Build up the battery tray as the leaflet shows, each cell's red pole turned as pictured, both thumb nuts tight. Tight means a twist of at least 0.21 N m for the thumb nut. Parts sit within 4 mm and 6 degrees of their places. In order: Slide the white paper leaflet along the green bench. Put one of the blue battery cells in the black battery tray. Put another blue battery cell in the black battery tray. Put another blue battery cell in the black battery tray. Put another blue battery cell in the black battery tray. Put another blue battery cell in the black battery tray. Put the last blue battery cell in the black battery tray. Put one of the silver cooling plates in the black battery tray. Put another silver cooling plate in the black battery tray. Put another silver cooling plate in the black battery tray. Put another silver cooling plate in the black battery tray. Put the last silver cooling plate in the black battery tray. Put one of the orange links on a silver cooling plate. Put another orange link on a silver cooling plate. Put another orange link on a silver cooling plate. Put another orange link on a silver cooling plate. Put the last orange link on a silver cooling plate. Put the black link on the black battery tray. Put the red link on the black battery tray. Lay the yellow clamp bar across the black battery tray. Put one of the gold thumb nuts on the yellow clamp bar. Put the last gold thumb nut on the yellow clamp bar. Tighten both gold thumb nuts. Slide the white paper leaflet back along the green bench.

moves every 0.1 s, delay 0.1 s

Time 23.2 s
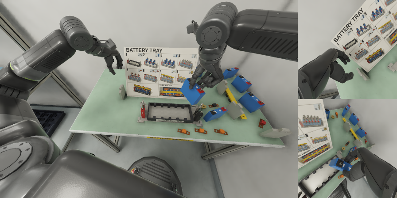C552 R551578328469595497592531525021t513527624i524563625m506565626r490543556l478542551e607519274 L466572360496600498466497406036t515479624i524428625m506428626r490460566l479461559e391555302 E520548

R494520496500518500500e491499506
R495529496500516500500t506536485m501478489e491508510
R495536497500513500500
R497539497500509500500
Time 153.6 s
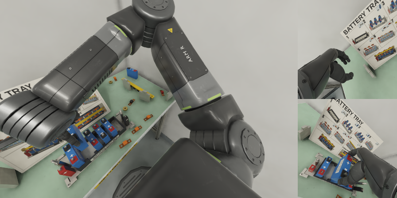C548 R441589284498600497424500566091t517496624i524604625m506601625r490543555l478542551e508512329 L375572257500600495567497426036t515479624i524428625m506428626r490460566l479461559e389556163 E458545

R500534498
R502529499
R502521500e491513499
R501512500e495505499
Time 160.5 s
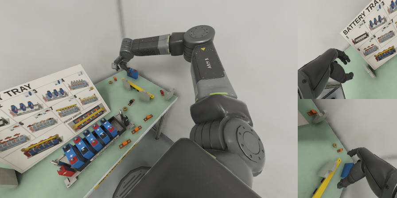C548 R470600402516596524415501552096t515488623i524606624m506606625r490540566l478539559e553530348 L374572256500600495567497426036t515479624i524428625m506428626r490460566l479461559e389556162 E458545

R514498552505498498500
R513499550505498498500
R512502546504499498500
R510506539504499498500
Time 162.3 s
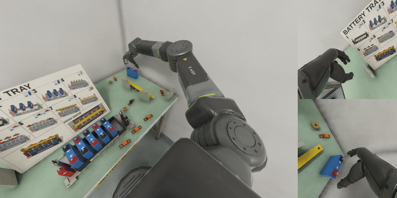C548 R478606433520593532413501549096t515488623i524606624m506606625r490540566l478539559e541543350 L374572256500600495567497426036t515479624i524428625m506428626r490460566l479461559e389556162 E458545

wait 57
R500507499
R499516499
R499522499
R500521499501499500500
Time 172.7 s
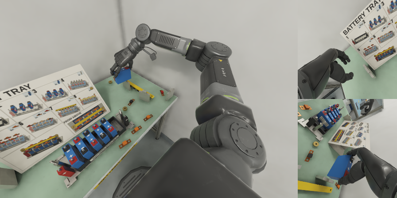C548 R474584374473592528431502427091t515496625i525603625m505602625r490543556l478541551e571542346 L374572256500600495567497426036t515479624i524428625m506428626r490460566l479461559e389556162 E458545

R498498467500480500500
R498499467500480500500e493499502
R499499466499479500500t499540499i495479504m502473498e492498502
R499498467499479500500
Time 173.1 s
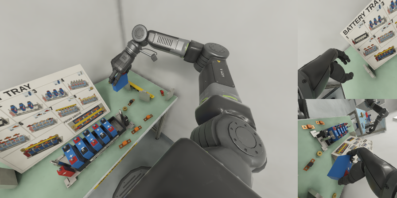C548 R473585360466592519455502410091t515496625i525603625m505602625r490543556l478541551e570543347 L374572256500600495567497426036t515479624i524428625m506428626r490460566l479461559e389556162 E458545

R499498468500480500500
R499497468500480500500
R499497469500480500500
R499497470500480500500
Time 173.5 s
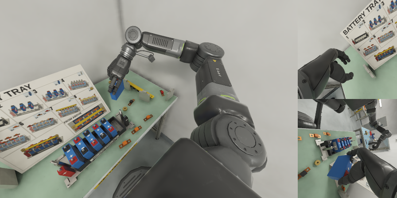C548 R472585347462592507484501401091t515496625i525603625m506602625r490543556l478541551e566543348 L374573256500600495567497426036t515479624i524428625m506428626r490460566l479461559e389556162 E458545

R500498471499480500500e483498503
R500498472499479500500e484496502
R499498475500480500500
R498498477500480500500
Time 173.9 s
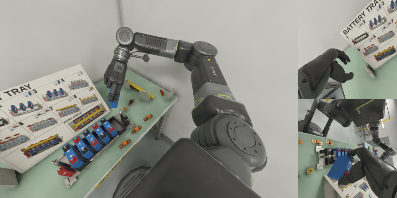C548 R471585335462592496514501401091t515496625i525603625m506601625r490543556l478541551e559542349 L374573256500600495567497426036t515479624i524428625m506428626r490460566l479461559e389556162 E458545

R499499479500480500500
R499498481500480500500
R500500483500479500500
R500503485500480500500e479498500
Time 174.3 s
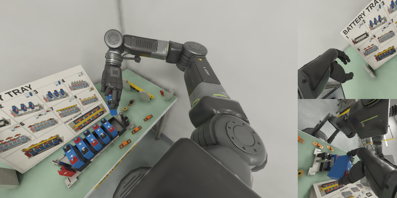C548 R470585326465592485542501409091t515496625i525603625m506602625r490543556l478541551e550543350 L374573256500600495567497426036t515479624i524428625m506428626r490460566l479461559e389556162 E458545

R500507486500480500500m503472498
R500513489500480500500
R500522492500482500500
R500533494500486500500
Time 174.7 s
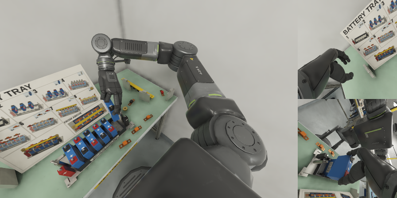C548 R470589320471592475567501426091t515496625i525603625m506601626r490543556l478541551e541544350 L374573256500600495567497426036t515479624i524428625m506428626r490460566l479461559e389556162 E458545

R501539495500491500500e490516500
R502538498500496500500e495515500
R502528500e499512500
R502515500e501507500
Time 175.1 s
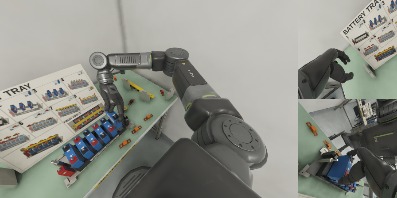C548 R470604318475592471577501436091t515496625i525603625m506601626r490543556l478541551e537550350 L375572256500600495567497426036t515479624i524428625m506428626r490460566l479461559e389556162 E458545

R502505500e501502500
hold
R501498500
hold
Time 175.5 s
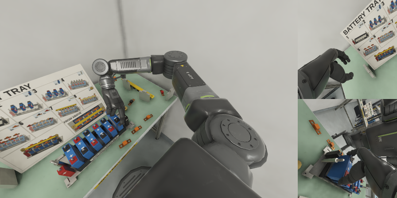C548 R470609318475592471577501436091t515496625i525603625m506601626r490543556l478541551e537552350 L374572256500600495567497426036t515479624i524428625m506428626r490460566l479461559e389556162 E458545

hold
R502499501500497503500
R502501503500495506500
R503503503499496508500
R505503502498498508500
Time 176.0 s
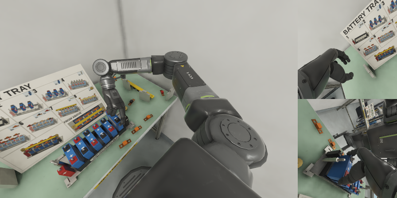C548 R469609318472591470579504439091t515496625i525603625m506601626r490543556l478541551e538553350 L374572256500600495567497426036t515479624i524428625m506428626r490460566l479461559e389556162 E458545

R505502502499497505500
R504501501500496501500
R504501500500496500500t500539499i494480503
R504502499
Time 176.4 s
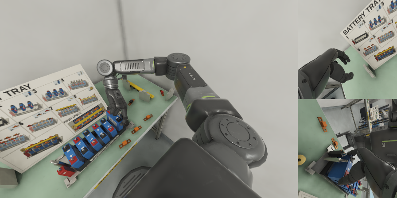C548 R470610319468589467581509443091t514496625i525603625m506601626r490543556l478541551e540554350 L374572256500600495567497426036t515479624i524428625m506428626r490460566l479461559e389556162 E458545

R503502499499499499500
R502503499499501497500
R502503499499504497500t501541500i495482503m502474499
R502503499500506497500
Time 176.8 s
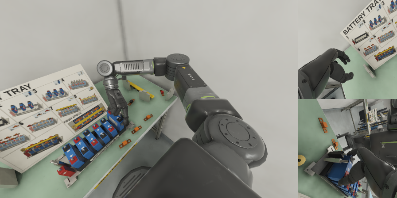C548 R471611319470589465582506444091t514495624i523601626m506600626r490543556l478541551e540555350 L374572256500600495567497426036t515479624i524428625m506428626r490460566l479461559e389556162 E458545

R501504499501504497500
R499505498503502496500
R496507497504500494500t504541500
R494509496504500494500
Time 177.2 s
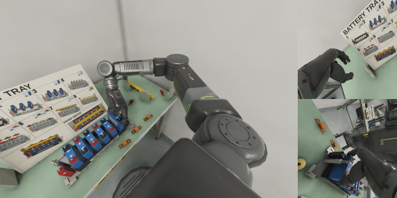C548 R471611319472590467580503439091t513494624i523601626m506600626r490543556l478541551e539555350 L374572256500600495567497426036t515479624i524428625m506428626r490460566l479461559e389556162 E458545

R496509496503500496500
R498510497t504544499i500480503m500477498
hold
hold
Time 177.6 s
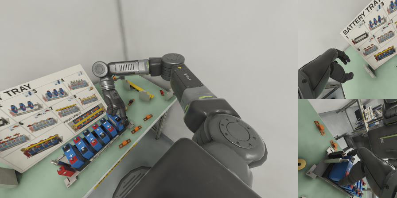C548 R470612320477592469580500440091t512495624i523602626m506601625r490543556l478541551e534555350 L374572256500600495567497426036t515479624i524428625m506428626r490460566l479461559e388556162 E458545

R498506497e496499499
R498501497e496497499
R499497497e498497500
R500494498e498497500
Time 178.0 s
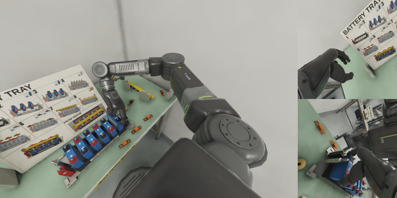C548 R469612320477593470580500440090t513496624i525602625m506601625r490543556l478541551e534554350 L374573256500600495567497426036t515479624i524428625m506428626r490460566l479461559e389556162 E458545

hold
R501496499
R502499499
Rt500543499i498480504
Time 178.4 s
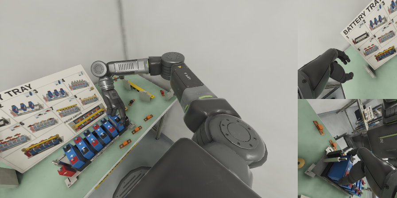C548 R469611319478593470580500440091t515496625i525602625m506601625r490543556l478541551e535553349 L374573256500600495567497426036t515479624i524428625m506428626r490460566l479461559e389556162 E458545

hold
hold
hold
Rt499541499
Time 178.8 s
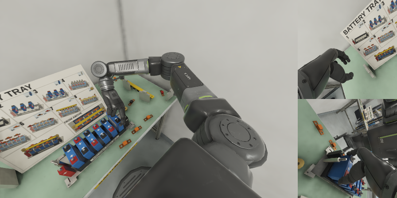C548 R469611319478593470580500440090t515497625i526602625m506602625r490543556l478541551e535553349 L374573256500600495567497426036t515479624i524428625m506428626r490460566l479461559e389556162 E458545

hold
Rm502473498
Rt499537498i496492501m503467498
hold
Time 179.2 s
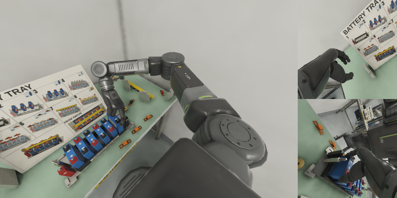C548 R469611319478593470580500440083t514501626i526593628m504606625r490543556l478541551e535553349 L374573256500600495567497426036t515479624i524428625m506428626r490460566l479461559e389556162 E458545

hold
R500497501502499499500
R499496502505498497500
R498495502507498496500
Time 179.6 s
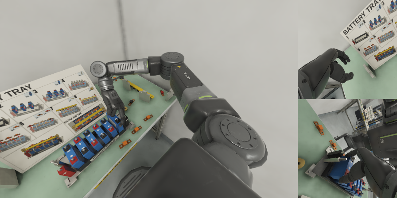C548 R469611319479594472580500441083t514501626i526593628m504606625r490543556l478541551e534553349 L374573256500600495567497426036t515479624i524428625m506428626r490460566l479461559e389556162 E458545

R499494501506498496500
R500496501504499498500t499537498
R501498500
R501499500500500500500
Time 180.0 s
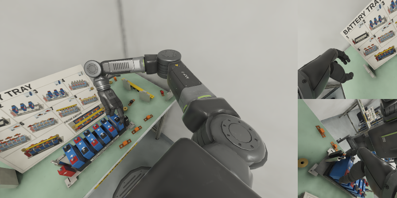C548 R469610321484596479582501442083t513501626i526592628m504606625r490543556l478541551e530551349 L374573256500600495567497426036t515479624i524428625m506428626r490460566l479461559e389556162 E458545

hold
hold
Ri495493501m504466498
R502498499
